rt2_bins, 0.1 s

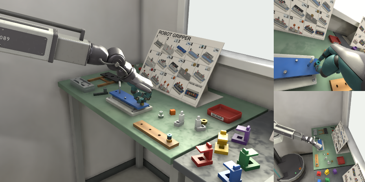R 588 -376 60, 15 17 -97, 69 -73 -2, 0, tips 13 38 121, 17 61 122, 7 33 77, -8 29 69, -16 30 60. Base. Camera -281 -968 529, 76 53 -38, 58 -82 0

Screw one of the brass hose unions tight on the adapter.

0 128 128 128 128 128 97 255 128 128 128 128 128 128 128 128 127 128 128 127 128 128 128 128 128 128
